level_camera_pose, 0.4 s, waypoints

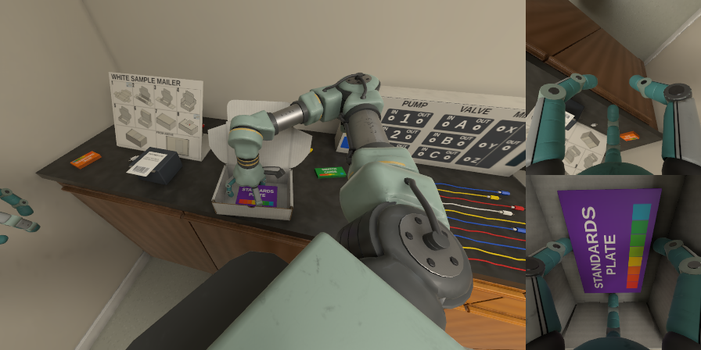R -38 469 357, 0 100 0, -59 0 -81, 116, tips 0 -65 146, 56 33 147, -58 33 146. L -515 339 179, 10 98 16, -60 19 -77, 50, tips 0 33 146, 29 -16 147, -28 -17 146. Base. Head -41 46. Camera 487, 0 72 69, 100 0 0
R490617339500600500441500419116t500500500i500500500m500500500 L371585295510598516440519423050t500500500i500500500m500500500 B500500500 E500500

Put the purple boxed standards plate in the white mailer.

R491599339500600500441500419116i501500500
